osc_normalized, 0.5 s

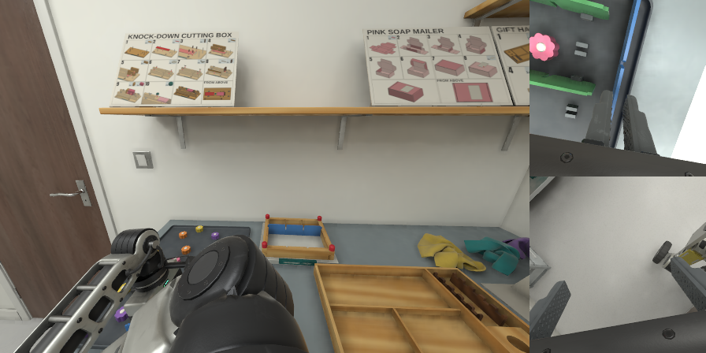R 272 -289 326, -32 -34 -88, -73 68 0, 110. L -106 413 84, 17 -3 -99, -21 -98 0, 13. Base. Head 80 18. Camera 56 92 524, 17 94 -31, 98 -17 0

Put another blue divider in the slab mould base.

[0.000, 0.000, 0.000, 0.000, 0.000, 0.000, -1.00, 0.004, -0.003, -0.151, 0.000, 0.000, 0.000, 0.76, 0.000, 0.000, 0.000, 0.000, 0.000]
